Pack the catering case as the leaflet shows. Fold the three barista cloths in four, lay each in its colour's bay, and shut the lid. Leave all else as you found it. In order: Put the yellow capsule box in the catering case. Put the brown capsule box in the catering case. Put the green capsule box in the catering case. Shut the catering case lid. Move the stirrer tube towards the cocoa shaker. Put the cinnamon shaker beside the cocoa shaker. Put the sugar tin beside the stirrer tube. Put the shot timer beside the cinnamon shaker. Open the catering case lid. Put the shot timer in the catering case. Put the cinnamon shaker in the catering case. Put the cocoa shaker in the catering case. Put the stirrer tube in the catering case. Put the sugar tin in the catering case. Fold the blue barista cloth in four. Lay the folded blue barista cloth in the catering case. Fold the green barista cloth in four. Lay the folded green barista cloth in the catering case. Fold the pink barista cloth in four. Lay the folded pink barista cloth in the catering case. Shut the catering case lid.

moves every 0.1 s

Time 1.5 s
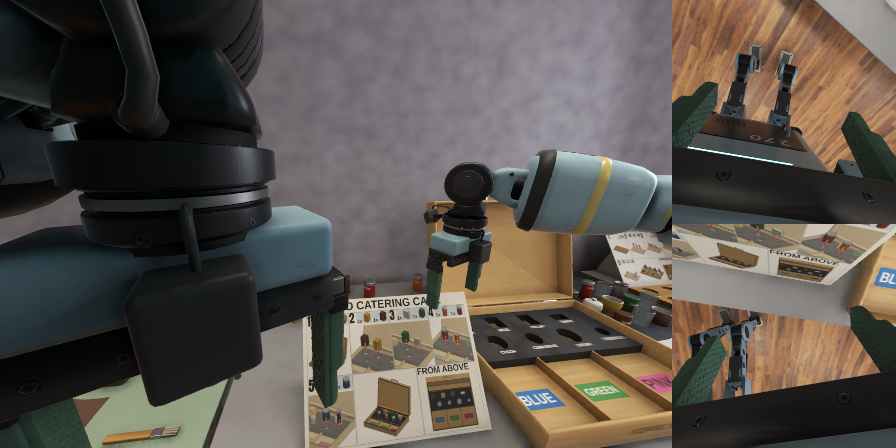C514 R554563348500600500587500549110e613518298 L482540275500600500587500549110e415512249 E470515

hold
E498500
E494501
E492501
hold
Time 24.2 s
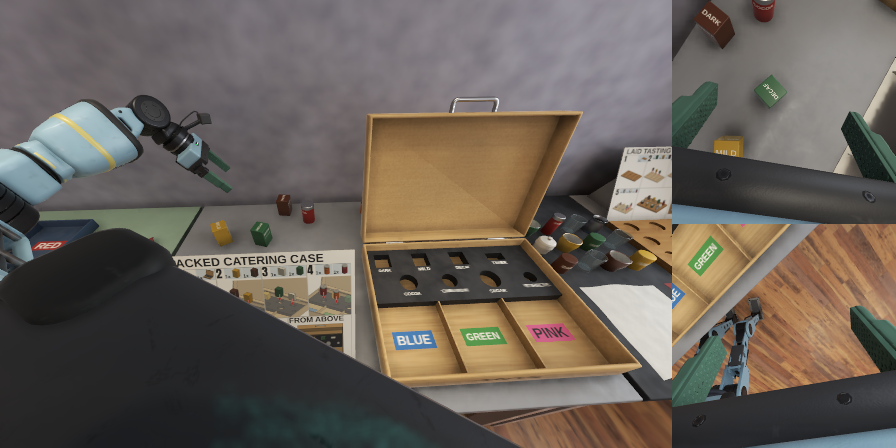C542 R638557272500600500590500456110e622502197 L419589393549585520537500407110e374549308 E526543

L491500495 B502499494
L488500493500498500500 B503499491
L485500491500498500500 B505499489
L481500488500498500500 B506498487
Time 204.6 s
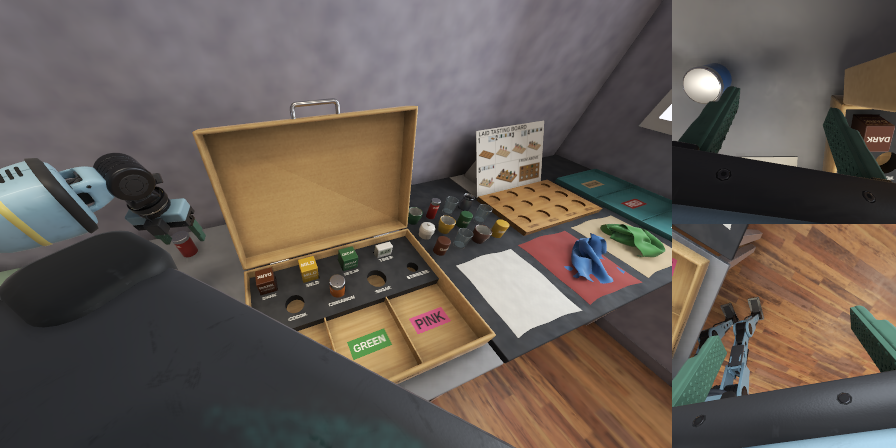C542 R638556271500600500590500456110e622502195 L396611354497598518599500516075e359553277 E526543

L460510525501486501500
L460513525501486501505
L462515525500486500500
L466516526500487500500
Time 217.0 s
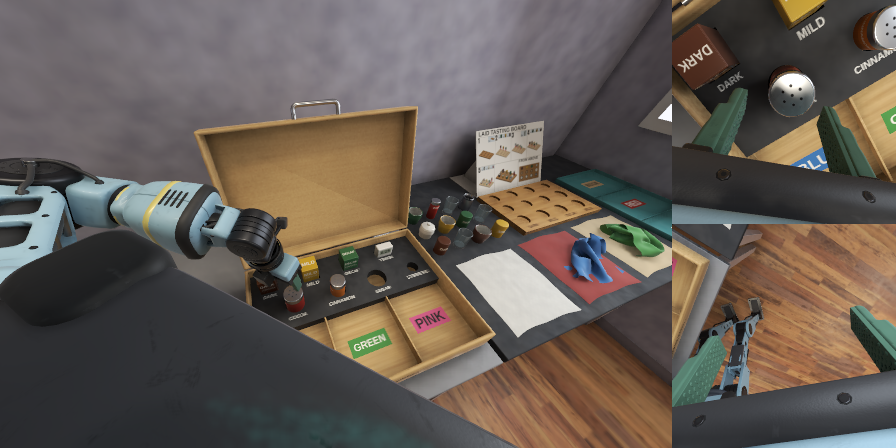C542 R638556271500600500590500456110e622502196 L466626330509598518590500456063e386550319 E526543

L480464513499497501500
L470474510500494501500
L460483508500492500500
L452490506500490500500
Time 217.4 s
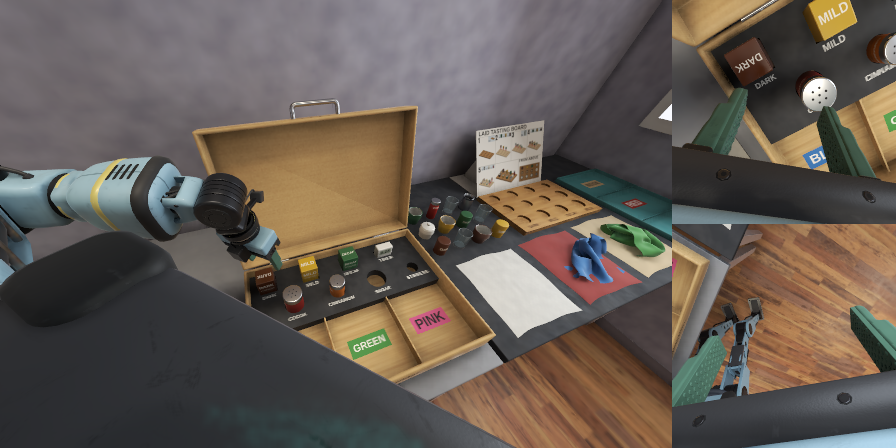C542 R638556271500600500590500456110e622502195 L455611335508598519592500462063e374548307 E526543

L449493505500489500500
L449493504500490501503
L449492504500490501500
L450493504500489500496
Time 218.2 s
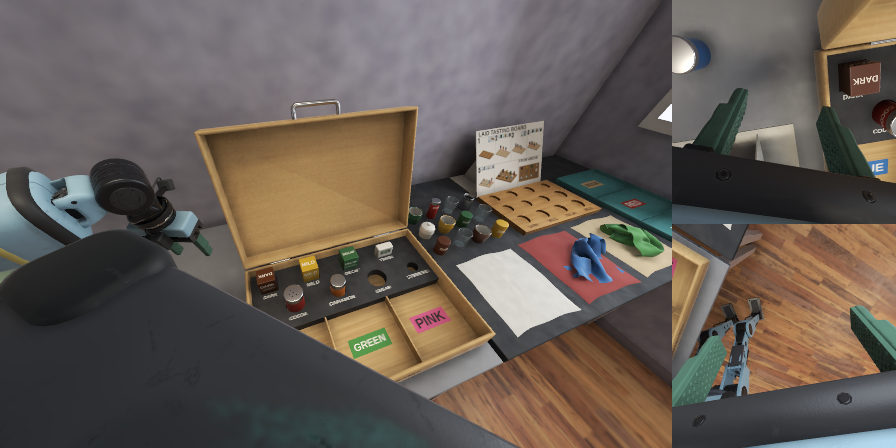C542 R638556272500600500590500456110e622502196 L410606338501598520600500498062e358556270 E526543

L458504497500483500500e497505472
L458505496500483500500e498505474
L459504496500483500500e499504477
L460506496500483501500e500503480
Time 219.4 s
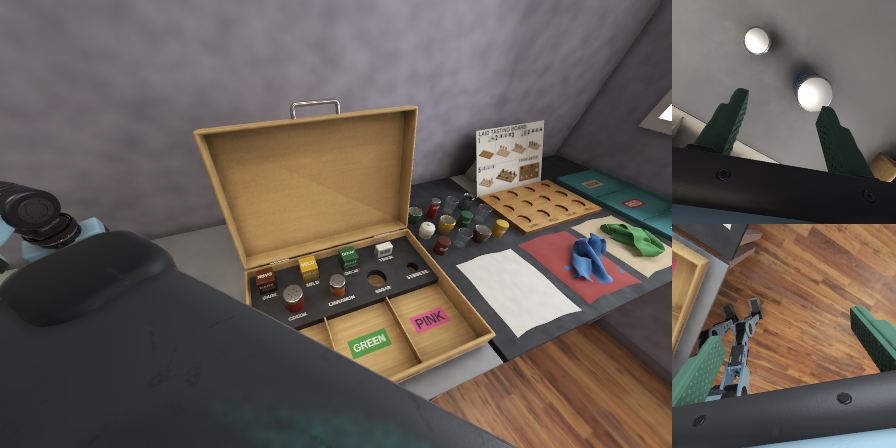C542 R638556271500600500590500456110e622502196 L357614333488598515575500566061e357560247 E526543

L469534498500497501500e501505500
L473537499e501507501
L485524499
L495508499
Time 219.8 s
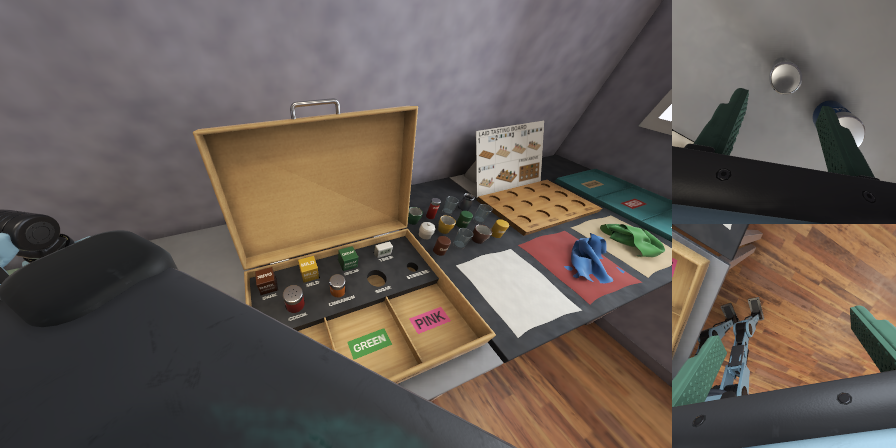C542 R638556271500600500590500456110e622502195 L346628332487598514573500568061e358562248 E526543

L500500500
hold
hold
hold
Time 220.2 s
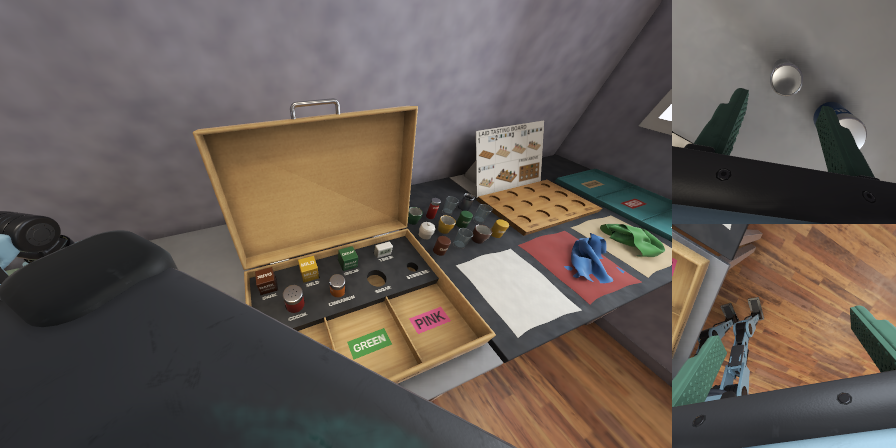C542 R638556271500600500590500456110e622502196 L346628332486598515574500568061e358562247 E526543

Le499495501
Le497485503
Le497479504
Le497478505
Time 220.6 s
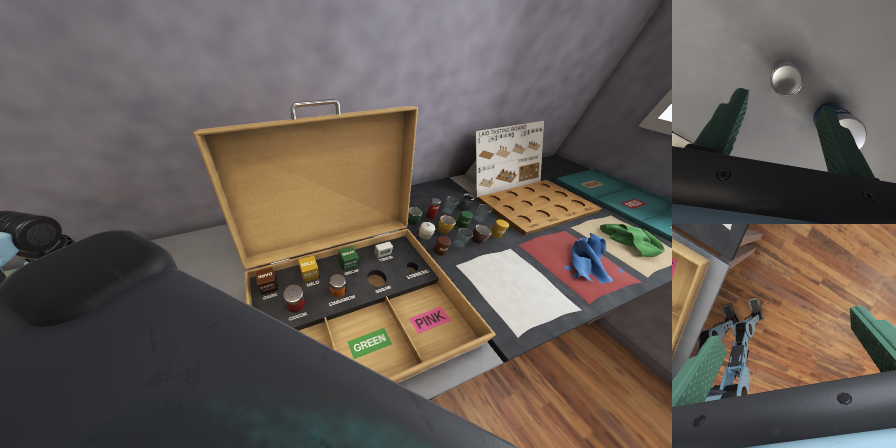C542 R638556271500600500590500456110e622502196 L346628332486598514574500568061e357557249 E526543

Le498478506
Le499478506
Le500479507
Le500480507
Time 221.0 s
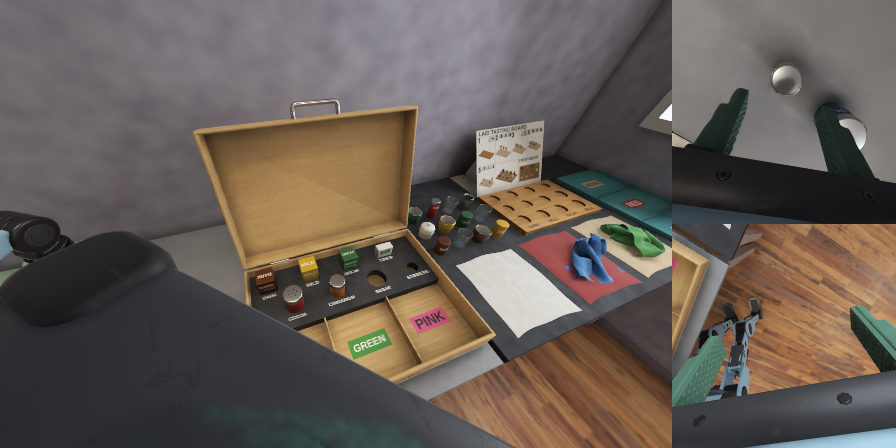C542 R638556271500600500590500456110e622502196 L346628332486598514574500568061e356547251 E526543

Le500480508
Le501481509
Le501485508
hold
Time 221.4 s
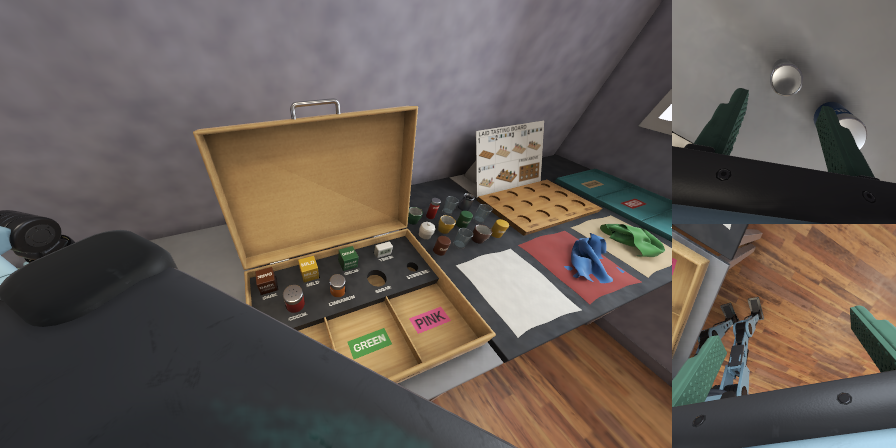C542 R638556271500600500590500456110e622502196 L346628332486598515574500568061e357540255 E526543

hold
hold
hold
L497514502500500500503
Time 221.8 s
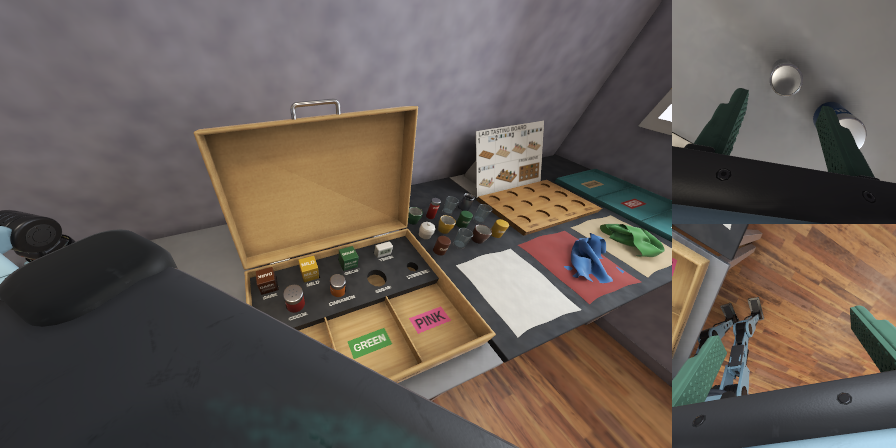C542 R638556271500600500590500456110e622502196 L346629332486598515574500568061e357539255 E526543

L494528505500500500496
L493532507
L494531506500500500492
L495530505
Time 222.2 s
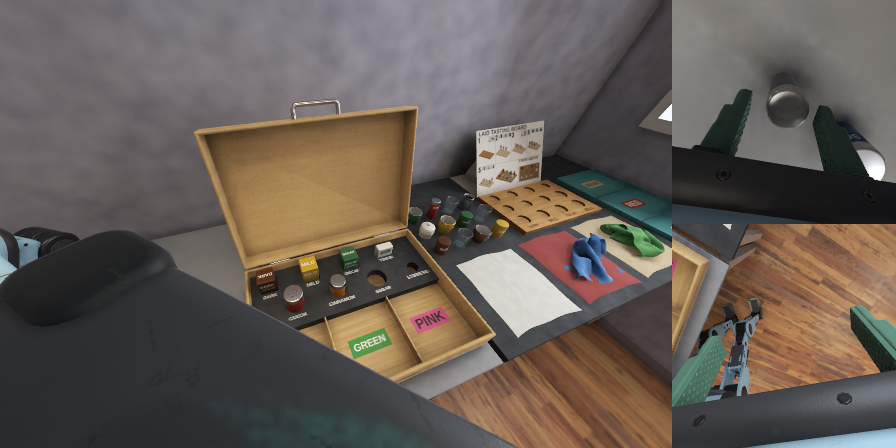C542 R638556271500600500590500456110e622502196 L343641334487598514574500568055e357543263 E526543

L496528505
L498517504
hold
L500500500
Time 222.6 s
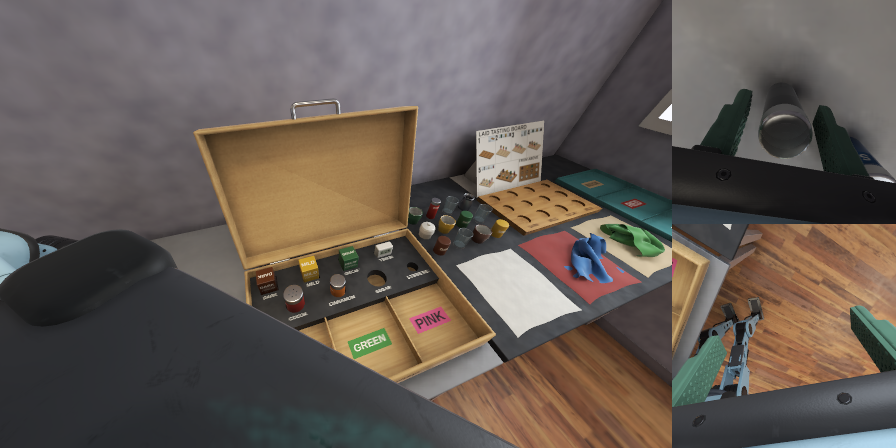C543 R638556271500600500590500456110e622502196 L342649336487598514574500568055e357545269 E526543

L500500499
L500500499500500500460
L500500500500500500460
L500500500500500500460
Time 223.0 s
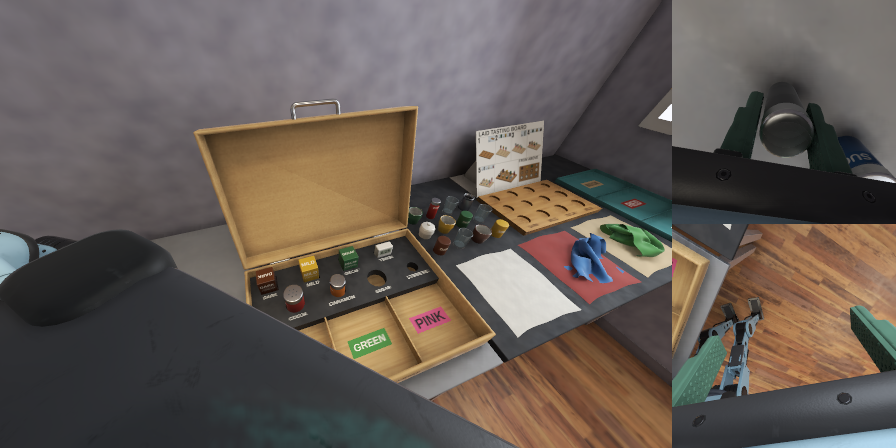C542 R638556271500600500590500456110e622502196 L342649336487598514574500568037e357545269 E526543

L500500500500500500463
hold
hold
L500478500
L501457500e497490475
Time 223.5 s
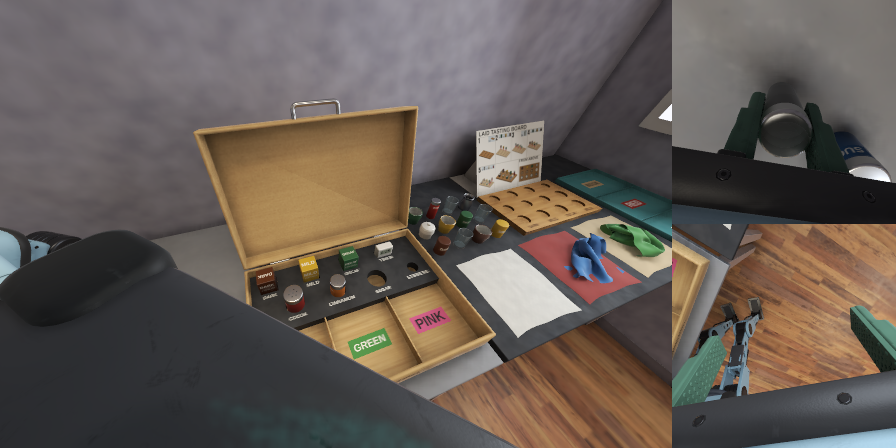C543 R638556271500600500590500456110e622502196 L342645336486598515574500568034e357544267 E526543

L504450500e498490474
L510455501500502499500
L520464501500508500500
L529472502500515500500
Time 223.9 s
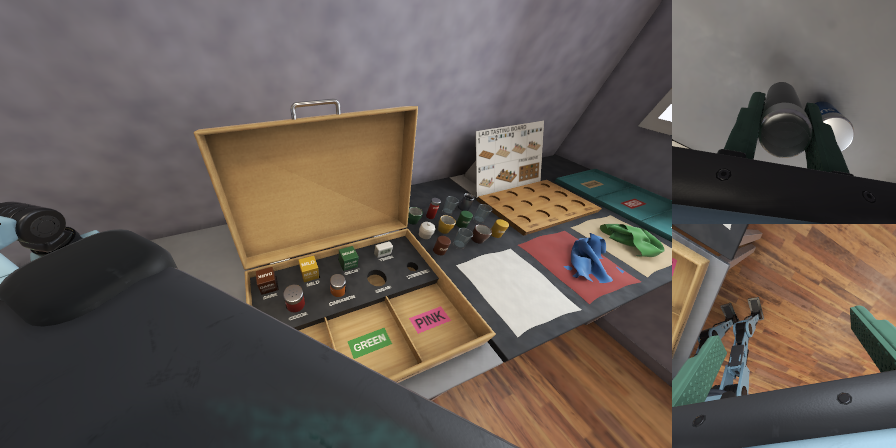C542 R638556271500600500590500456110e622502196 L347626336487598516577500564034e357540258 E526543

L535477502499517500500
L538479502500517499500
L538480502500518499500e500499495
L538481502500518500500e500500498
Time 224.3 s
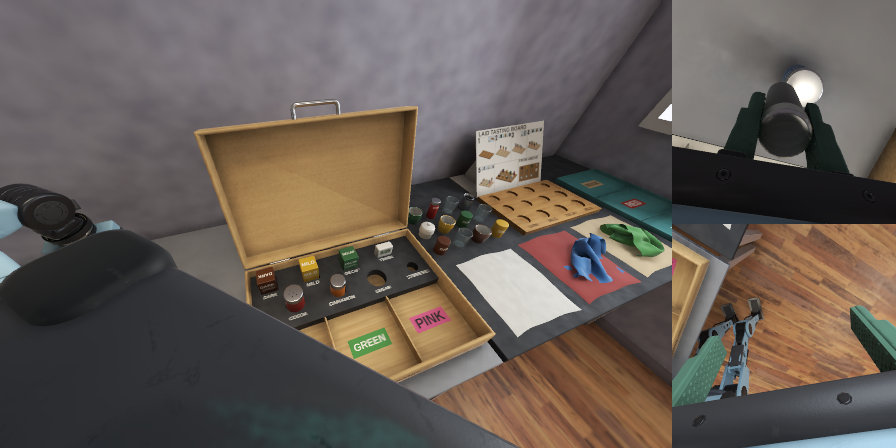C542 R638556272500600500590500456110e622502196 L365615337493598518593500538034e357537255 E526543

L541483502500517500500e500500502
L545486502500516500500e500500507
L549488504500516499500e500502513
L551491504499515499500e500503519
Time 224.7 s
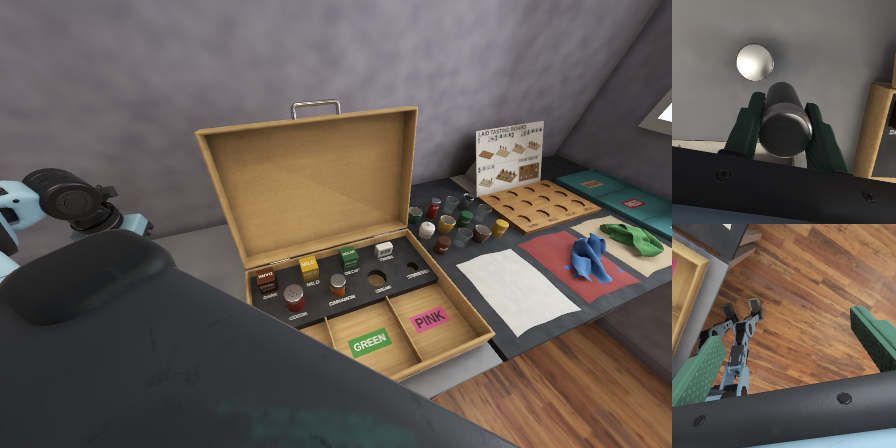C542 R638556272500600500590500456110e622502196 L386609338498598520599500514034e357538258 E526543

L553493504500514500500e501505524
L554494504500514500500e502507528
L555493504500515500500e504508532
L555492504500515500500e506510536
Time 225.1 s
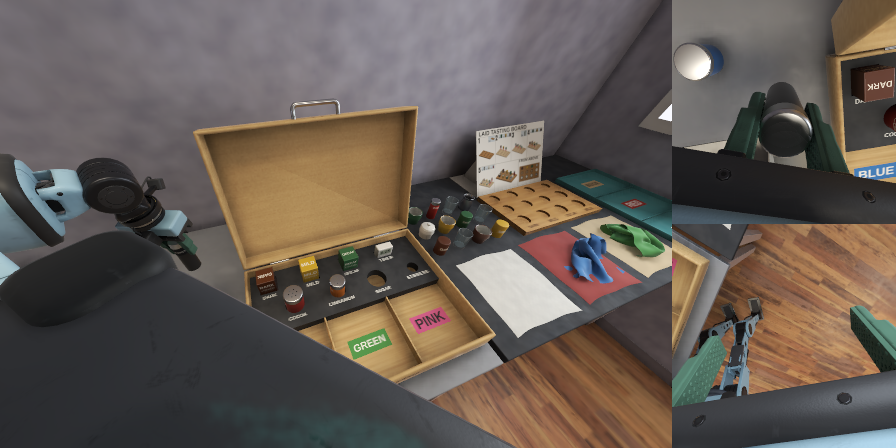C542 R638556271500600500590500456110e622502196 L406606339501598520600500494034e358540269 E526543

L555492504500514499500
L553492505500514499500
L553497506500513500500
L553500507500512500500
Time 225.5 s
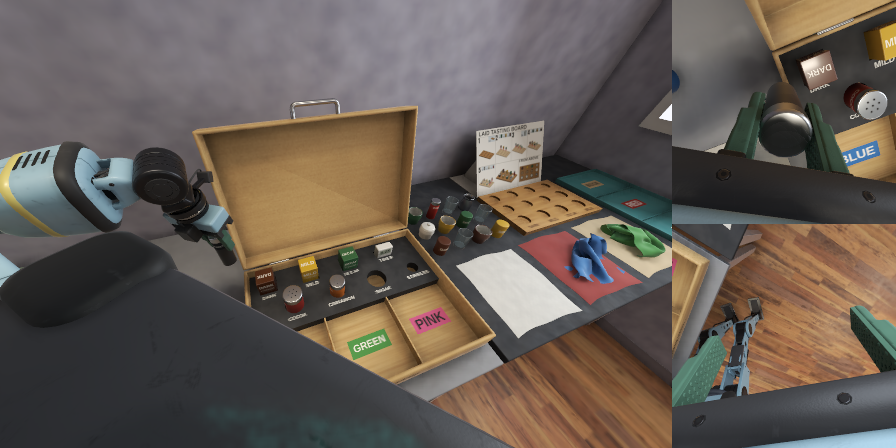C542 R638556271500600500590500456110e622502195 L433603341505598519596500471034e363545288 E526543

L554502507500511500500
L553504507500511499500
L552504507500511499500e533513544
L552503507500511500500
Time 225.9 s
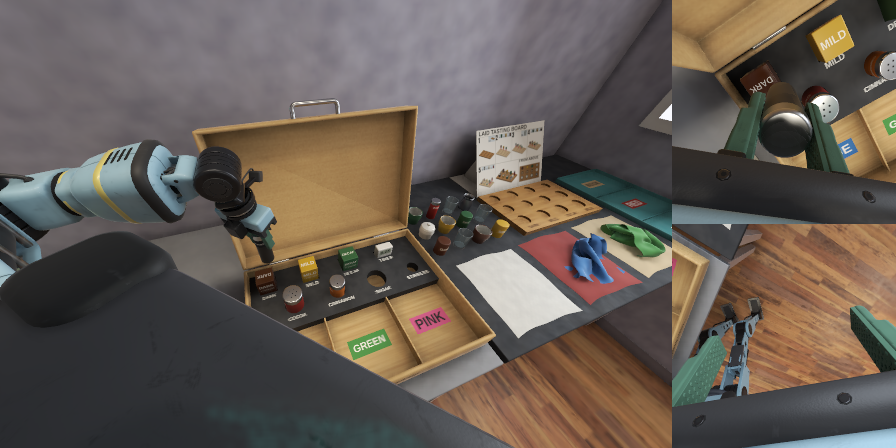C542 R638556271500600500590500456110e622502195 L456605344509598517590500456034e376552309 E526543

L553503507500511500500
L554504507500511500500
L554503507500511500500
L553502506500511499500
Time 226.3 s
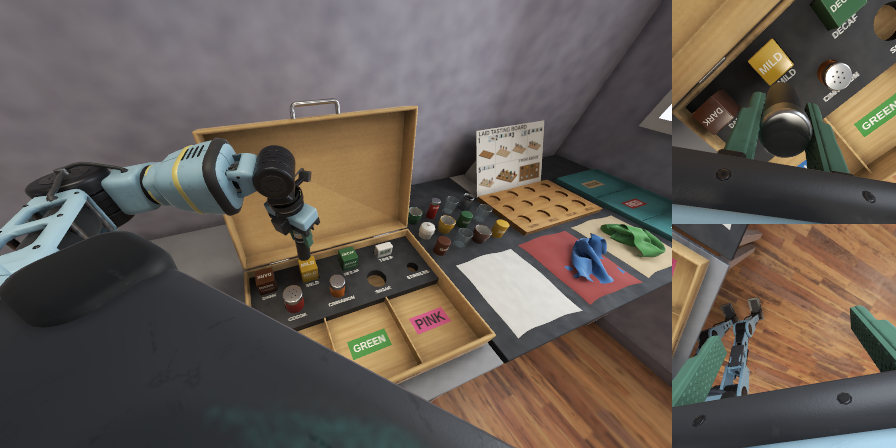C542 R638556271500600500590500456110e622502195 L480606347511598515581500441034e395557325 E526543

L552502506501511499500
L552501506501511499500
L553502506500511500500e549502517
L553503507500510500500e550500513
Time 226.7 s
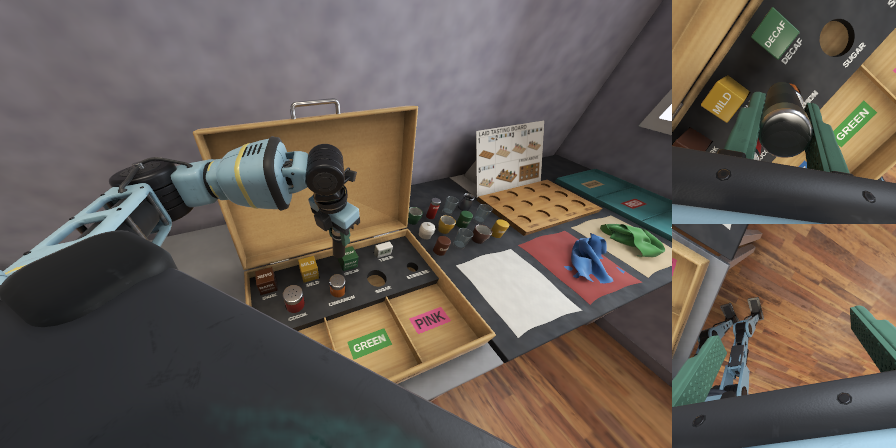C542 R638556271500600500590500456110e622502196 L503607350514598513570500429034e416560335 E526543

L552505508501507500500
L550509508501504499500
L550512508
L550513509
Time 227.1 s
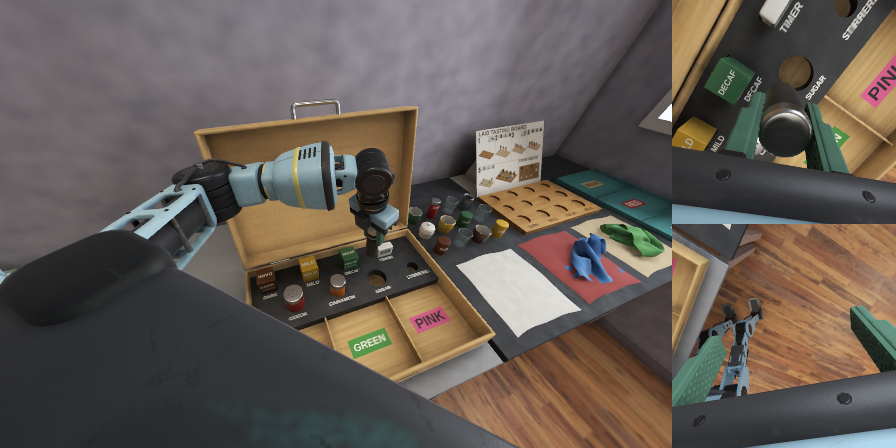C542 R638556271500600500590500456110e622502196 L526612354515598513566500425034e438563338 E526543

L550515510500500500500
L549516510
L549514511
L548514511
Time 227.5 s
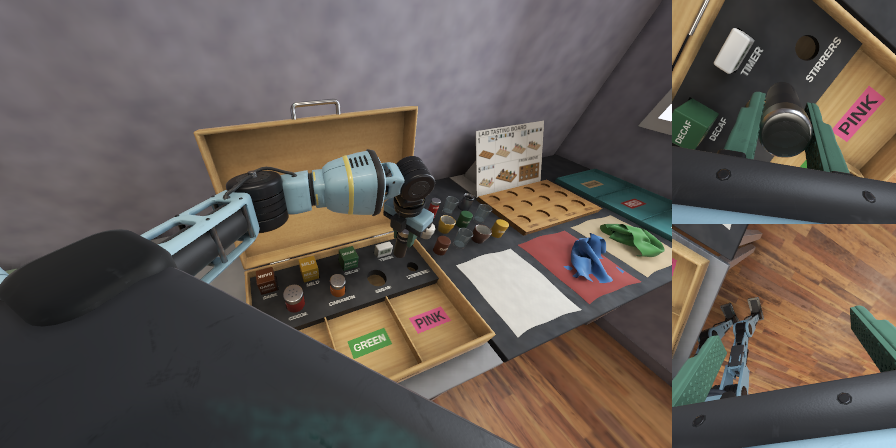C542 R638556271500600500590500456110e622502196 L548618358514598512566499425034e462565335 E526543

L542519510
L533527508
L519537505e527511484
L507541504
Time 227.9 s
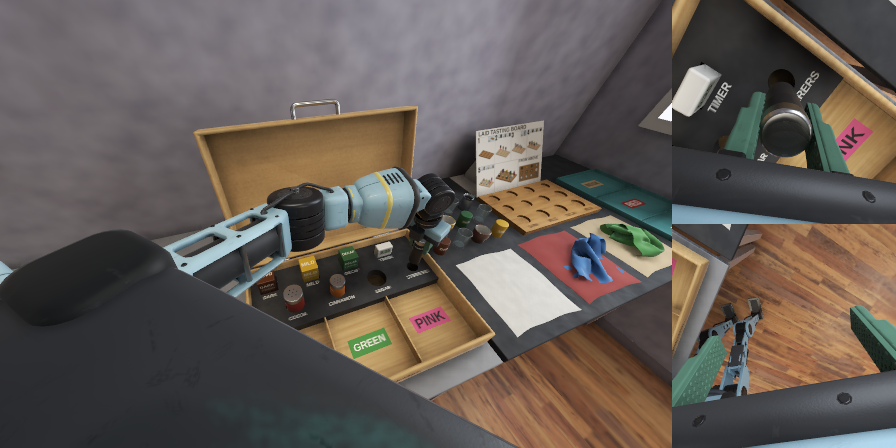C542 R638556271500600500590500456110e622502196 L560631361514598512566500425034e480568326 E526543

L501528503
hold
hold
hold
